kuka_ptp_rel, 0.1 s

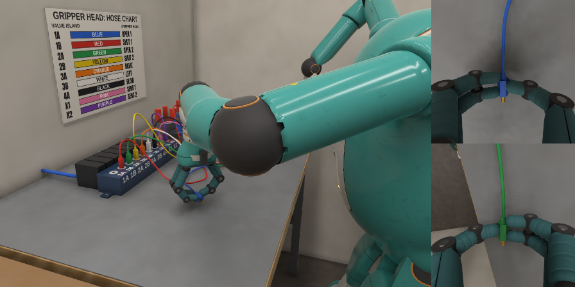R joints 12 122 -46 129 96 -37 33, 231 -468 26, 5 2 -100, 99 -15 4, 7, tips 0 -13 129, 12 12 131, -12 11 130. L joints 66 55 -62 107 77 -85 105, 437 165 26, 4 -6 -100, -75 -66 1, 7, tips 0 12 129, 12 -12 131, -12 -12 130. Torso joints 486. Base. Camera 198 813 391, 27 -91 -32, -96 -29 -1

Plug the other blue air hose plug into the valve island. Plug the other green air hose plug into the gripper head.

R: PTP_REL {A1 1.55, A2 1.11, A3 -2.23, A4 -0.87, A5 5.17, A6 3.33, A7 -2.23}
R: GRIP(0.0)
L: PTP_REL {A1 -1.67, A2 1.88, A3 1.82, A4 1.55, A5 -0.32, A6 3.40, A7 -1.01}
L: GRIP(0.0)
